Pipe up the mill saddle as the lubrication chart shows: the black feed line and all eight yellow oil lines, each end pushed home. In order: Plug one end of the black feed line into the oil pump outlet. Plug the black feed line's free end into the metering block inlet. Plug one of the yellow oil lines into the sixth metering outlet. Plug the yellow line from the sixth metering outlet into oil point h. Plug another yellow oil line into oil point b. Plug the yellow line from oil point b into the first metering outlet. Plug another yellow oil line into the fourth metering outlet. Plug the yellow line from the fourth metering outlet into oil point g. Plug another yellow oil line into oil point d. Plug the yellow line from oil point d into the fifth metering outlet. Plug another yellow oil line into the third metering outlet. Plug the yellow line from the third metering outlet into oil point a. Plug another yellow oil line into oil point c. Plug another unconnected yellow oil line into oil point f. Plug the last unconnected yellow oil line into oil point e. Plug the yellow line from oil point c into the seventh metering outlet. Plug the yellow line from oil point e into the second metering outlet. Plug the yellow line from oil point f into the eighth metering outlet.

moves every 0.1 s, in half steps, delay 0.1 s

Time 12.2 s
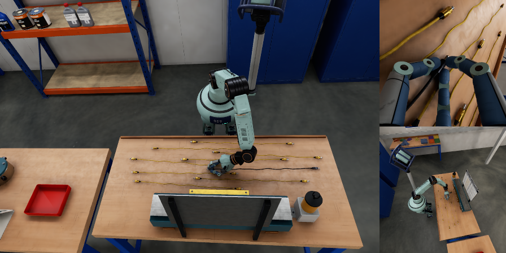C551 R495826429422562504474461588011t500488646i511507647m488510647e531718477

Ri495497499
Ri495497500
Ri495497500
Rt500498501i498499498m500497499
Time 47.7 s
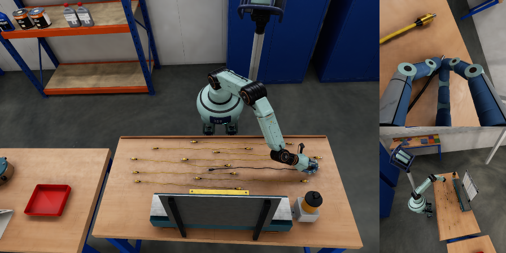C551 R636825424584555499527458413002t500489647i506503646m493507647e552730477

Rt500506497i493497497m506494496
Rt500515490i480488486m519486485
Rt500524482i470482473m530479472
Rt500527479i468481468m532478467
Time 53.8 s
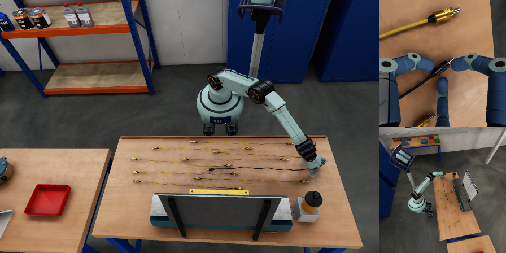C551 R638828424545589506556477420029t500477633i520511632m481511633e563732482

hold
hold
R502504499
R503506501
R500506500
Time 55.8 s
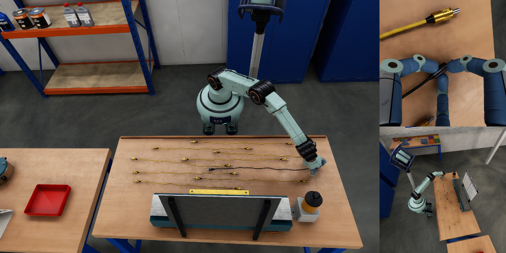C551 R638829424545589506555477420014t500485633i513507633m487507633e564733482

Rt500501498i497498497m503498497
R500494500t500502497i495497495m504497495
R500486500t500503498i496498497m504497497
R499480503t500502499i497499499m503497498
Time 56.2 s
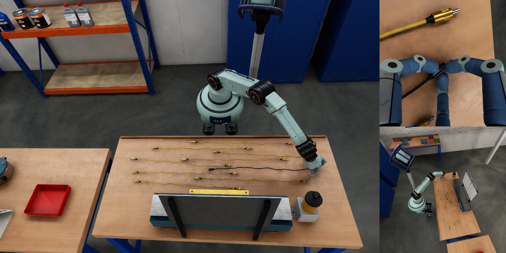C551 R639828424545589506555477420012t500485632i512506632m489507633e563733482

R499482503i499500499m502498498
R498484501i499500499
R499484498
hold
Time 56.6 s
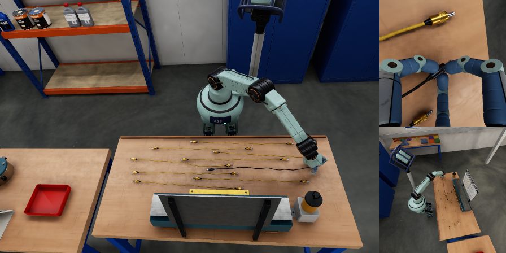C551 R638825424545589506555477420012t500485632i511506632m488507632e563731483

R499496498
hold
hold
R500506500t500503498i498499499m503496497
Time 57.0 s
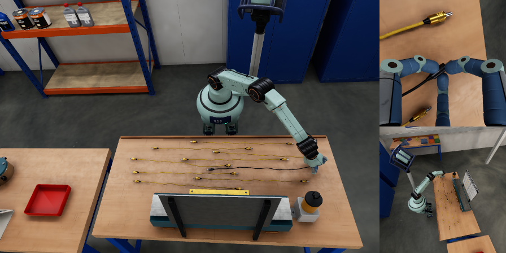C551 R638823424545589506555477420012t500485632i511506632m488507632e563730483

R501510502t500505497i495497497m506494495
R501512502t500507496i493496495m509493493
R500510500
R500506500
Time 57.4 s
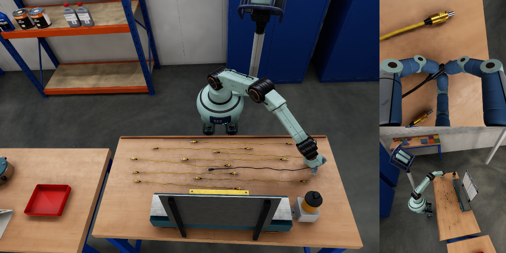C551 R638825424545589506555477420011t500485632i511506631m488507632e563731483

Rt500507495i493496496
hold
hold
R498506501t500505496i496498498m507494494
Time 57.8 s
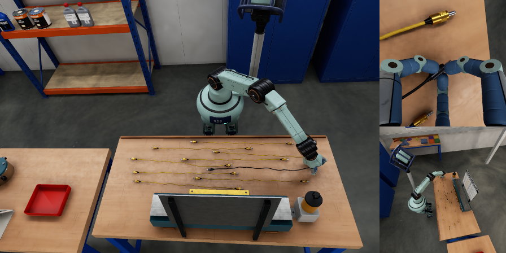C551 R638826424545589506555477420011t500485632i510506631m488507632e563731483

R498512501t500504497i497499499m506494495
R500512500i498499500m505495496
R501508497t500503498i499500499m504496497
R502504499t500501499i500500499m501499499
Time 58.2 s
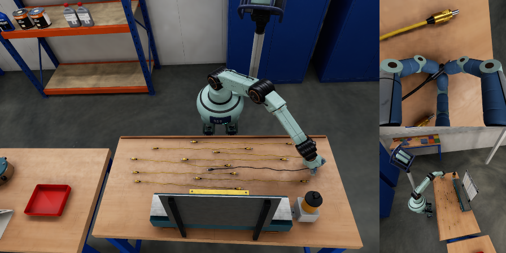C551 R638828424545589506555477420011t500485632i510506632m488506632e563732482

R500502500t500499500i501501500m499501500
Rt500497500i503502500m497502500
Rt500494500i505503500m495503500
Ri506504501m495503500
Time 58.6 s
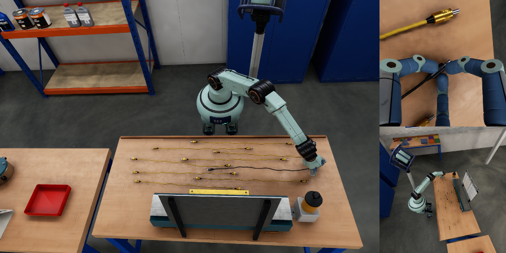C551 R638828424545589506555477420015t500483632i512507631m486508632e563733482

Ri505503501
hold
hold
R498500501501500496500
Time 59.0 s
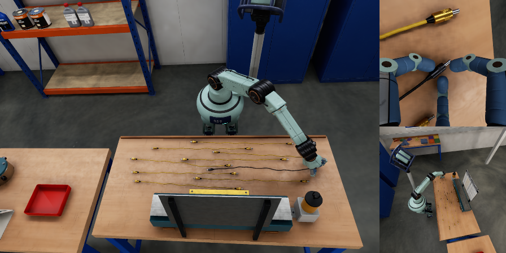C551 R638828424545589506555477420025t500479632i517510632m482510632e563733482

R496498501501500491500i501500500
R496496499502498487500
R496496499502498482500
R494496500503498480500
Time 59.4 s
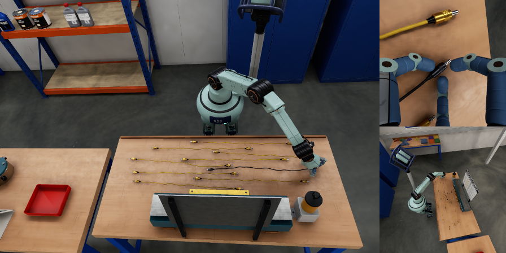C551 R638828424552585507554474420026t500479632i518510632m482510633e561732482

R493496498503498480500
R494496500502498482500
R493498498503498486500
R496498499502500489500
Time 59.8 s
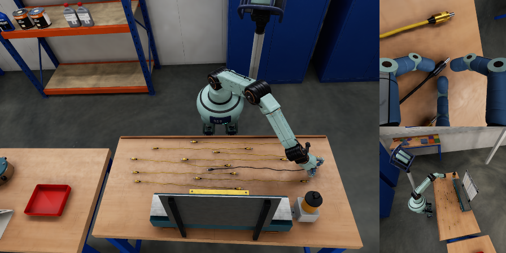C551 R637826424563577509551468420026t500479632i518510632m482510633e558731480

R498498501501500491500
hold
hold
hold
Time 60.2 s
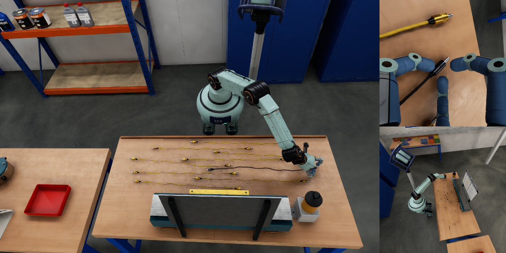C551 R636826424566574510550466420026t500479632i518510632m482510633e556731479

hold
R502506499500504500500
R502510499500506500500
R501510502
R501506502500502500500
R500504500t500500501
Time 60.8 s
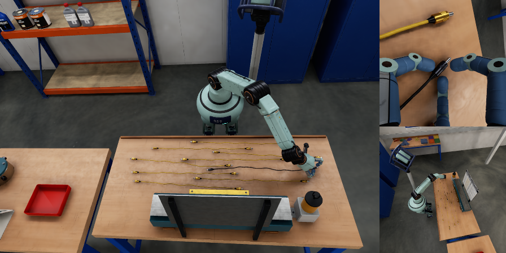C551 R637828424567574508548466419026t500479632i518510632m482510633e556731479

hold
hold
R502504499t500504501i496498500m504497500
hold
Rt500505500i496498500m504497500
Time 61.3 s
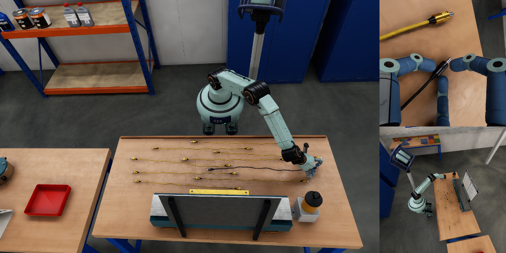C551 R636828424566574508547467418021t500482633i517509632m484509633e556731479

Rt500504500i496498500m504498500
Rt500504500i496498500m504498500
Rt500499500i496498500m501500500
Ri496498500m500500499
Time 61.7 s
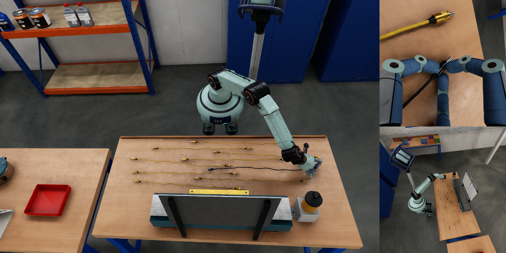C551 R637828424567574508547467418012t500486633i512507633m488508633e557731479

Ri496498500
R500498500i496497500
R498490501i496497500
R498482501i496497500
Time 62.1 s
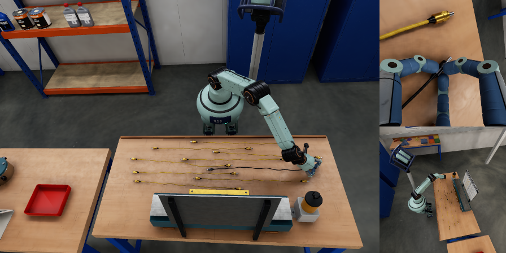C551 R637828424567574508547466418010t500485632i507504633m488508632e557731479

R499480498t500502499i498499498m502498499
R499484498t500505500i498499500m503497500
R499484498m504497500
R500486500t500504501m504498501
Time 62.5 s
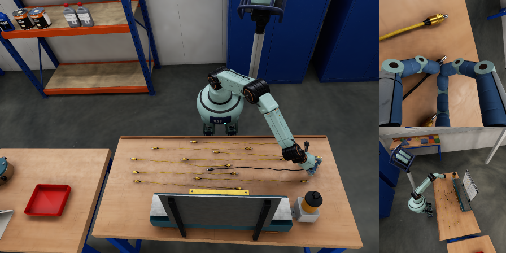C551 R636824424567574508547466418004t500488632i504502632m489506632e556729480

Rt500505500m504498500
Rt500505500m505497500
Rt500506499m505497499
Rt500502498i496498497m503498497
R498496501501500497500i497498497m502499497
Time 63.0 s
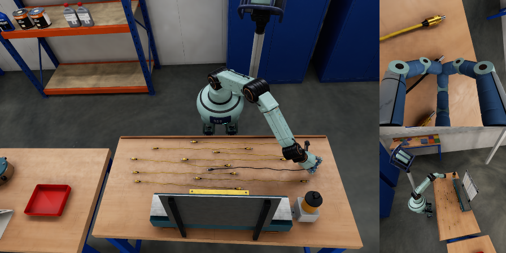C551 R636822424567574508547466419000t500492634i505503634m492504634e556728480

R496488501501500491500t500499498i500500498m500500498
R494480500503500484500t500492500i508505499m494504499
R492474501504500475500t500486500i515508499m488507499
R492472501503500473500t500491500i510506500m492505500
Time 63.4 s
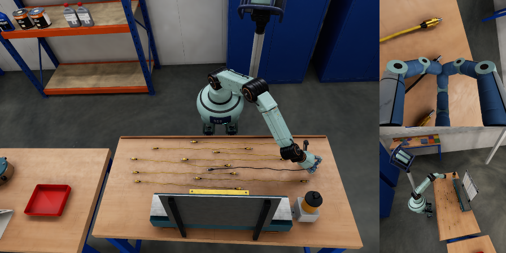C551 R636820424571570509545464418004t500489633i507504632m491505633e554727480

R493476498502500476500t500486499i514508500m487508500
R497484497501498480500t500493500i508504501m493504501
R497488497502498487500t500490501i510506501m490506501
R497492499502500493500
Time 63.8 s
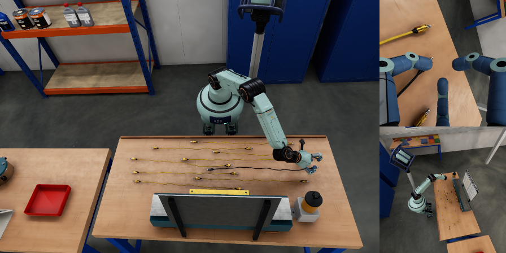C551 R635814424582556510538458418036t500473632i522513632m478513633e550726478

hold
hold
hold
hold
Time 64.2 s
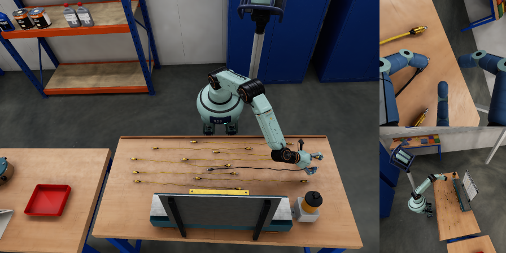C551 R634813424584553510537458417050t500467634i528517633m471517633e550726478

hold
R501500502
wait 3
Rt500498502i502501502m498501502
Rt500488508i511506509m489506509
Rt500474513i526515514m474515514
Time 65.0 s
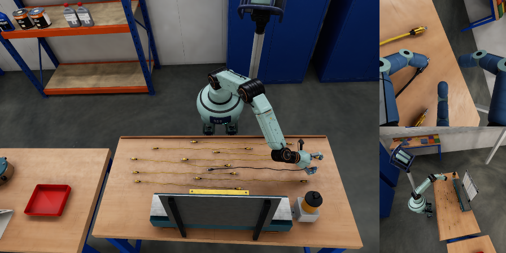C551 R635813424584553510537458417052t500466635i530517635m470517635e550726478

Rt500459511i536521511m464520511
Ri531518503m470517503
Rt500478499m483510499
hold
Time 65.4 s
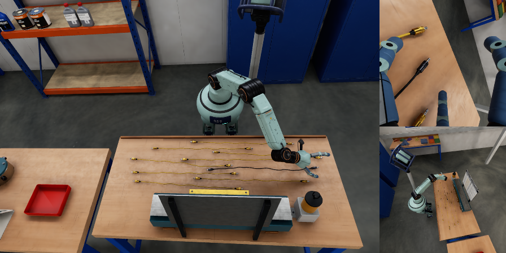C551 R635813424584553510537458417138t500425648i567539647m433538647e550726478

Ri502501500
hold
hold
Rt500512500i489494500m510494500
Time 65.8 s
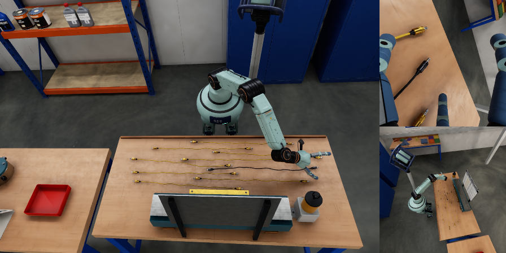C551 R635813424584553510537458417142t500418647i571541647m429541647e550726478

Rt500513500
Rt500511499i491495499m509495499
Rt500506499i492495499m508495499
Rt500505500i490494500m509495500
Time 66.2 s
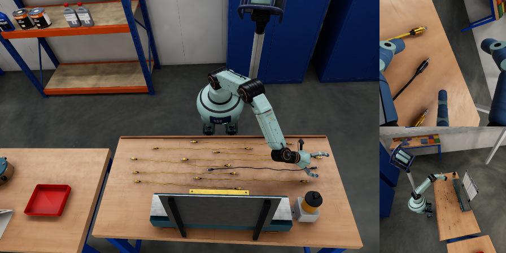C551 R635813424584553510537458417121t500432646i559535647m440535647e550726478

Rt500505500i490494500m510494500
Rt500506500i489494500m510494500
Rt500507500i490494500m510494500
Rt500508500i490494500m510494500
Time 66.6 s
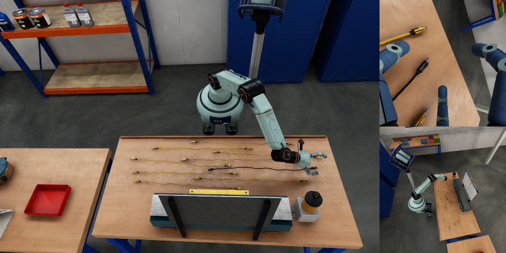C551 R635813424584553510537458417097t500439646i547527647m452527647e550726478

Rt500508500i490494500m510494500
Rt500509500i490494500m510494500
Rt500509500i490494500m510494500
Rt500511500i490494500m511494500
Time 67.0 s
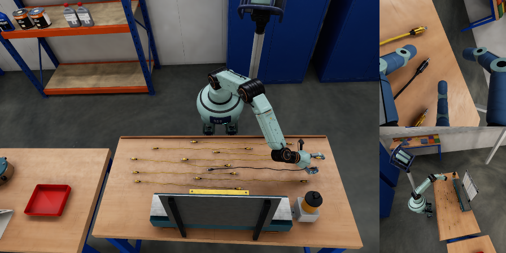C551 R635813424584553510537458417072t500450646i535520647m464521647e550726478

Rt500512500i490494500m511494500
Rt500512500i490494500m511494500
Rt500512500i495497500m505497500
Rt500512500i495497500m505497500
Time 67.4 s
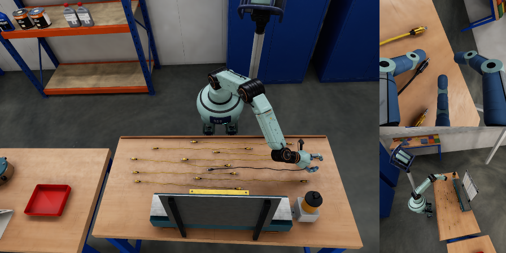C551 R635813424584553510537458417044t500464647i523513647m477513647e550726478

Rt500512500
Rt500506498i490494496m511494496
Rt500504500i498499500m502499500
Rt500507498i490494496m510494496
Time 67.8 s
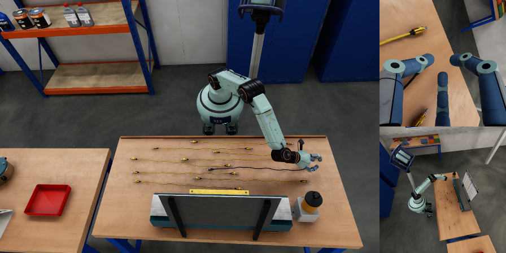C551 R635813424584553510537458417025t500477646i516509645m484509645e550726478

Rt500516494i483490490m517490490
R502502499t500499501i504502501m496502501
R502506499
R502512499
